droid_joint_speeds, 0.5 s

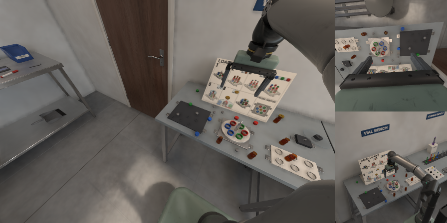R joints -22 6 -4 80 0 94 18, 450 136 311, 0 0 -100, 0 100 0, 110. Torso joints 405. Base. Camera 2 191 557, 60 35 -72, 50 -86 0

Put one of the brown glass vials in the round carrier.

[0.00, -0.05, 0.00, 0.18, 0.00, -0.13, 0.00, 0.36, 0.000, 0.000, -0.001, 0.000]
